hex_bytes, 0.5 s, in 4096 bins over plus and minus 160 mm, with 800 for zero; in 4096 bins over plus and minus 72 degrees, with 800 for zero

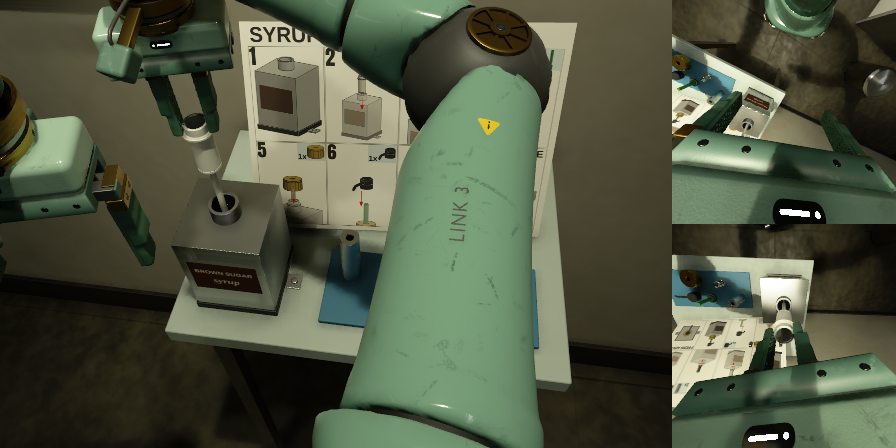R -168 390 437, 0 100 0, -100 0 -10, 25. L -232 359 250, 0 100 0, -99 0 -10, 110. Camera 696, -4 79 61, 100 6 0

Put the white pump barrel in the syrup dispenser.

8057FEA0E800800800FF8800800800800800800000
